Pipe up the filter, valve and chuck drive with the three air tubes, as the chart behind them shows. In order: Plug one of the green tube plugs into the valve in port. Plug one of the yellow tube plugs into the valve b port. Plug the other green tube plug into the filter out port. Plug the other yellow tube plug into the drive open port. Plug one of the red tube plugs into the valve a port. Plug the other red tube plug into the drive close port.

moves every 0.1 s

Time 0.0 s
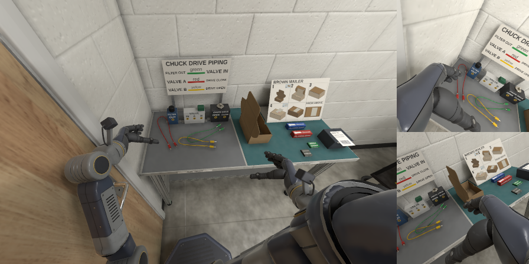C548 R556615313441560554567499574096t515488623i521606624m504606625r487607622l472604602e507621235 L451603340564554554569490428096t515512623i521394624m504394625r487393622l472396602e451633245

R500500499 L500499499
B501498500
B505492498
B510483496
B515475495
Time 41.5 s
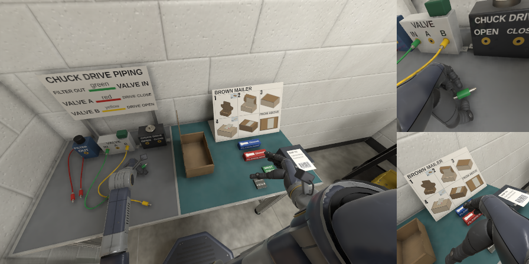C548 R556616313441560554567499574096t515488623i521606624m504606625r487607622l472604602e507621236 L428670340528591529572500430015t517474606i517432608m506457574r490460566l479461560e446635229

hold
Lt500495500i500505500
hold
hold
Li501504501
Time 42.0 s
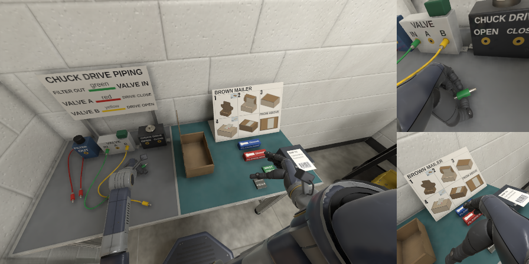C548 R556616313441560554567499574096t515488623i521606624m504606625r487607622l472604602e507621236 L428670340528591529572500430008t518470606i518436607m507457574r490460566l479461560e446635229

Li500504501
Lt499498501i500504501
Lt499497500i500505500
Lt500496500i501505500
Lt500499500i500501500
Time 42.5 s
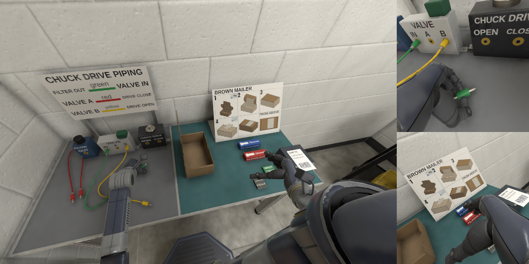C548 R556616313441560554567499574096t515488623i521606624m504606625r487607622l472604602e507621236 L428669340528591530572501430004t518468606i518442608m507457574r490460566l479461560e446635229

Lt501492497i502508496m500500498r500500498l500500498
Lt501485492i503514491m500500497r500500497l500500497
Lt502481490i504517489m500500497l501500497
L499499498i503516490m500500497r500500497l501499497
L497490498t502482490i504517490m500500497r500500497
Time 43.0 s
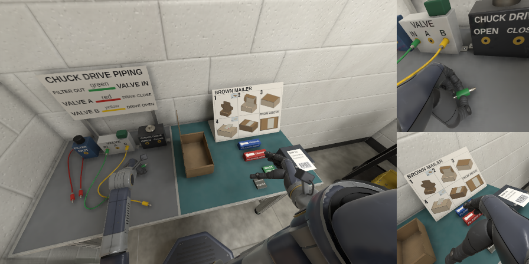C548 R556616313441560554567499574096t515488623i521606624m504606625r487607622l472604602e507621235 L427669339528592529572500430001t518466605i519443607m507457570r490460562l479460556e446635229

L495479499500499500500t502483491m500500497l500500498
L493470499500496500500t501487494i503513493m500500497r500500497l500500498
L492466499500491501500t501492497i502509496m500500497l500500498
L491467499500486502500m500500497r500499497l500499498
L491470498500484502500t501491495i502510494m500500497l500499498
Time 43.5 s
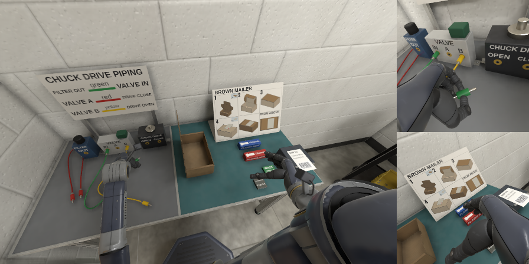C548 R556615313441560554567499574096t515488623i521606624m504606625r487607622l472604602e507621235 L423653339521592533582501443002t518466606i519442608m507456565r491460558l479460553e447635233

L488473498500483503500t501488494i502513493m500499498
L483477498499482503500t501486492i502514491m500499498r499499499
L477483497499482502500t501484491i503516490m500499499l500499499
L473490497499482502500t502486493i502514491m500499499r500499499
L471494497499482503500t502490495i500511493m500499499r500499499l500499499
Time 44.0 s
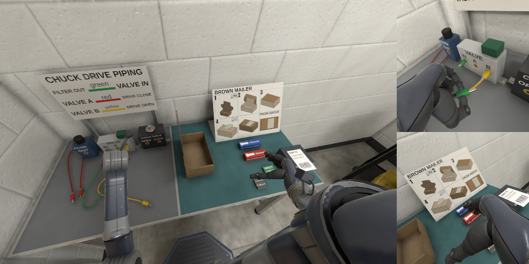C548 R556615313441560554567499574096t515488623i521606624m504606625r487607622l472604602e507621235 L410644338505593537596505474002t517466605i519442608m507455563r490459557l478458551e447634242

L471496496498482503500t502493497i500509496r500499499
L471498496498482502500r500499499
L471499496499482502500i502509495r500499499
L471499496498483503500
L470500496498484502500
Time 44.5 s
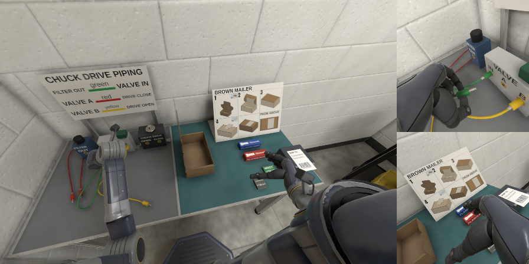C548 R556615313441560554567499574096t515488623i521606624m504606625r487607622l472604602e507621235 L393643337490594532599509506003t518466606i519442608m507454562r490457556l478458551e448632252

L466501496499485502500
L462502495499489501500
L456504493499495501500
L452508493
L454516494t501490495i502511494m500500501
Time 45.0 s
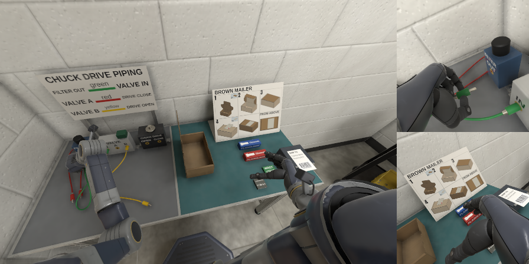C548 R556615313441560554567499574096t515488623i521606624m504606625r487607622l472604602e508621235 L370647334484594529598510520003t518466606i519442608m507455562r490457556l478458551e444629260

L461521499t501488494i502513492
L471523508t502486493i503514491
L480522514t502484491i501516489
L487518514t503482490i500517488
L492512511
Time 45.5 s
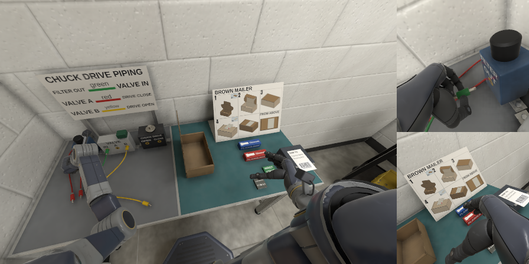C548 R556615313441561554567499574096t515488623i521606624m504606625r487607622l472604602e508621235 L356658339484594529598510519002t518466606i519443607m507454563r490457556l478458551e438626266

L497505505
L501501501501500500500t502485492i504515491m500500499
L502499499t501489495i502511494r499499499
L501499499t501493497i502508496
Lr500499500
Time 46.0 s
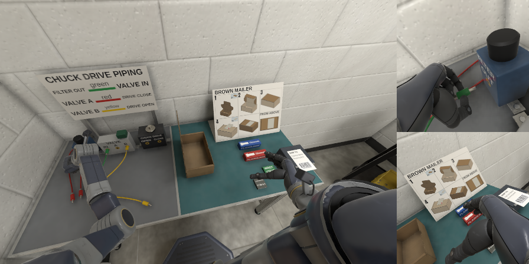C548 R556615313441560554567499574096t515488623i521606624m504606625r487607622l472604602e508621235 L356659340484594530598510520003t519466606i519442608m507454562r490457555l478458551e437625267

L500499501i502509495
L499499507499499500500
L497499513
L497498515
L497498514
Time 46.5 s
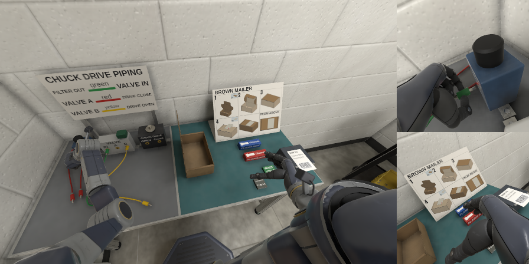C548 R556615313441561554567499574096t515488623i521606624m504606625r487607622l472604602e508621235 L355659346484595528597510520003t519466606i519442608m507455562r490456556l478458551e435622271

L498498510
L499499506t500491496
Lt501489495i502511494m500500501
L500499502t502487494i502513492
Lt502486493i502515491
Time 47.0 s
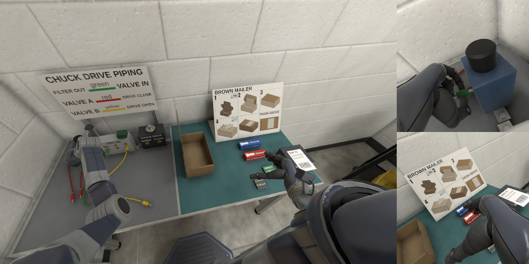C548 R556615313441560554567499574096t515488623i521606624m504606625r487607622l472604602e508621236 L354659348484595529597510521002t518466606i521442608m507455563r490456556l478458551e434620274

Lt503484491i502517489
Lt503482490i501518488
L502499502t504479487i504520485
L501499503t504478487i505521485
L501499505500500500500
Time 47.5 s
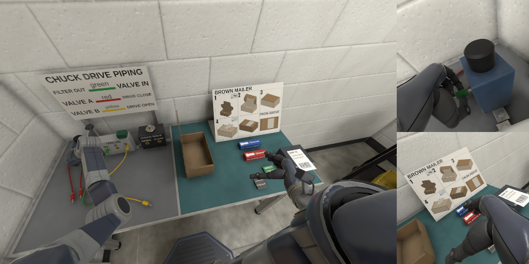C548 R556615313441560554567499574096t515488623i521606624m504606625r487607622l472604602e508621236 L354659349484594529597510521002t517465605i518443607m507454563r490456556l478458551e434620275

L501498506
L501498505
L501498506
L501498508
L501498509
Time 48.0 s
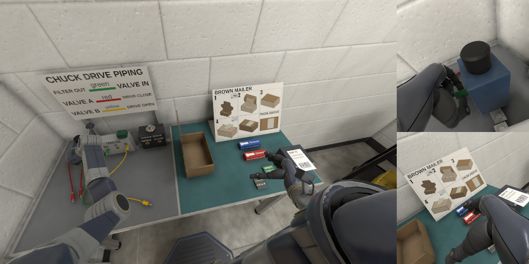C548 R556615313441560554567499574096t515488623i521606624m504606625r487607622l472604602e507621236 L354659350484595528597510522001t516465605i518443607m507454563r490456556l478458551e433619277

L500498510
L500498512
L500497513
hold
L500497509
L500496510
L500497510
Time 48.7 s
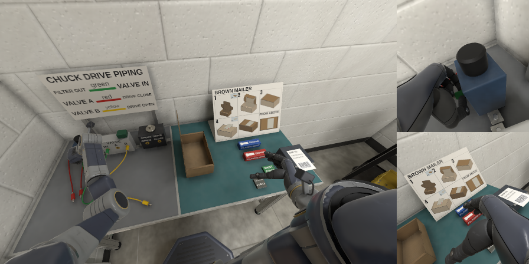C548 R556615313441560554567499574096t515488623i521606624m504606625r487607622l472604602e507621236 L353659352484595528597510522001t515465605i518443607m507454563r490456556l478458551e432618279

L500499510
L501499507
L501498504
L502499501
L502499498
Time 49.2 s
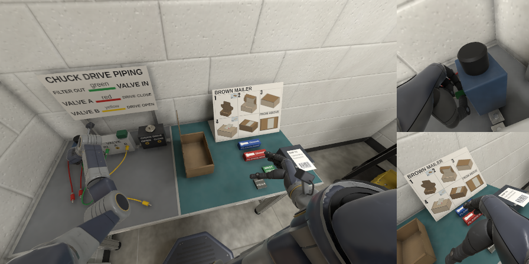C548 R556615313441561554567499574096t515488623i521606624m504606625r487607622l472604602e508621235 L353659351484594529597510521001t517465605i518443607m507454563r490456556l478458551e433619277

L502499497
hold
Lt502480488i504519487m500500499
Lt501484491i503516490r499500499l500500499
Lt500489494i502512493m500500498
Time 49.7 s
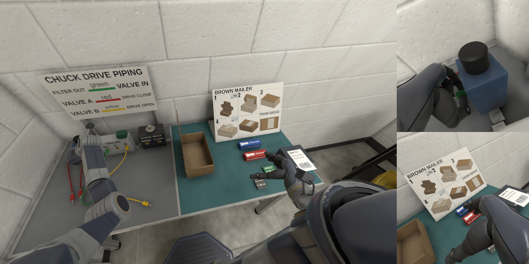C548 R556615313441561554567499574096t515488623i521606624m504606625r487607622l472604602e508621235 L354659350484594529597510521002t518465605i519442607m507454562r490456555l478458550e433619275

Lt501494497i501506497m500500499
L501499500t500500499i498501500m500500501r501500501l500500501
L501499501t499501500i496499500r501500501
L501499501t499503500i498499499
Lt500504501i499497499
